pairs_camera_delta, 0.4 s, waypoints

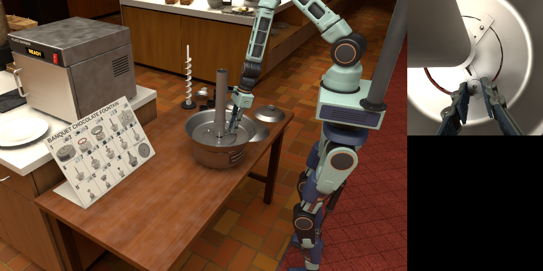R 132 -37 1498, -23 84 49, -27 -54 80, 23. Base. Camera 923, 1 -84 -54

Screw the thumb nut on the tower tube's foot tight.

position x=-1 y=+1 z=-3 rotation rx=-1.2 ry=+24.8 rz=+16.5 grip=-5 | base forward=+0 left=+0 turn_left=+0.0
